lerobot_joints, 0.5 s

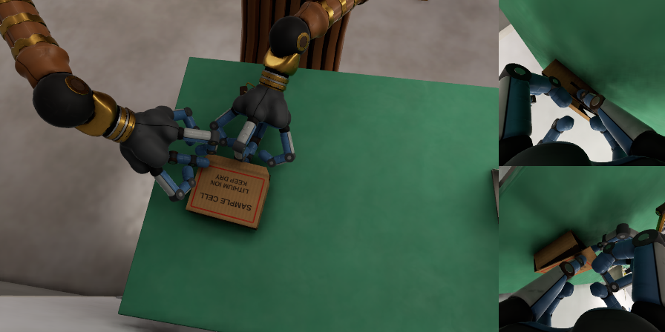R joints 63 58 -109 95 91 -58 -72, 586 -147 79, -7 61 -79, -14 78 61, 15, tips 0 0 179, 34 0 133, 0 35 132, -34 0 132. L joints -24 -13 -14 105 -28 -43 32, 562 -65 34, 77 -23 -60, -57 17 -80, 14, tips 0 -1 179, 34 0 132, 0 -34 132, -34 0 132. Torso joints 518. Base. Camera 832 14 708, -37 -9 -93, -16 99 -3
{"right_j1.pos": 63.1, "right_j2.pos": 57.6, "right_j3.pos": -109.2, "right_j4.pos": 94.5, "right_j5.pos": 91.2, "right_j6.pos": -58.0, "right_j7.pos": -72.4, "right_grip.pos": 8, "right_thumb_x.pos": 0.0, "right_thumb_y.pos": -0.1, "right_thumb_z.pos": 179.2, "right_index_x.pos": 34.2, "right_index_y.pos": 0.3, "right_index_z.pos": 132.6, "right_middle_x.pos": 0.1, "right_middle_y.pos": 34.6, "right_middle_z.pos": 132.0, "right_ring_x.pos": -34.3, "right_ring_y.pos": 0.1, "right_ring_z.pos": 131.9, "left_j1.pos": -24.1, "left_j2.pos": -13.4, "left_j3.pos": -14.2, "left_j4.pos": 104.9, "left_j5.pos": -27.9, "left_j6.pos": -43.0, "left_j7.pos": 31.7, "left_grip.pos": 7, "left_thumb_x.pos": 0.0, "left_thumb_y.pos": -0.5, "left_thumb_z.pos": 178.6, "left_index_x.pos": 34.0, "left_index_y.pos": -0.3, "left_index_z.pos": 131.9, "left_middle_x.pos": 0.0, "left_middle_y.pos": -33.8, "left_middle_z.pos": 132.4, "left_ring_x.pos": -33.8, "left_ring_y.pos": -0.2, "left_ring_z.pos": 132.1, "t1.pos": 518.1, "forward.pos": 0.0, "left.pos": 0.0, "turn_left.pos": 0.0}

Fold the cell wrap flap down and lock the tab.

{"right_j1.pos": 63.6, "right_j2.pos": 57.4, "right_j3.pos": -109.5, "right_j4.pos": 94.3, "right_j5.pos": 91.1, "right_j6.pos": -58.0, "right_j7.pos": -72.9, "right_grip.pos": 8, "right_thumb_x.pos": 0.0, "right_thumb_y.pos": -0.4, "right_thumb_z.pos": 178.4, "right_index_x.pos": 34.3, "right_index_y.pos": 0.3, "right_index_z.pos": 132.5, "right_middle_x.pos": 0.1, "right_middle_y.pos": 34.8, "right_middle_z.pos": 132.2, "right_ring_x.pos": -34.1, "right_ring_y.pos": 0.5, "right_ring_z.pos": 132.7, "left_j1.pos": -24.2, "left_j2.pos": -12.8, "left_j3.pos": -14.7, "left_j4.pos": 104.5, "left_j5.pos": -28.3, "left_j6.pos": -43.3, "left_j7.pos": 32.4, "left_grip.pos": 7, "left_thumb_x.pos": 0.0, "left_thumb_y.pos": -0.7, "left_thumb_z.pos": 178.1, "left_index_x.pos": 34.7, "left_index_y.pos": -0.3, "left_index_z.pos": 131.9, "left_middle_x.pos": 0.1, "left_middle_y.pos": -33.9, "left_middle_z.pos": 132.3, "left_ring_x.pos": -33.9, "left_ring_y.pos": -0.2, "left_ring_z.pos": 132.0, "t1.pos": 518.1, "forward.pos": 0.0, "left.pos": 0.0, "turn_left.pos": 0.0}
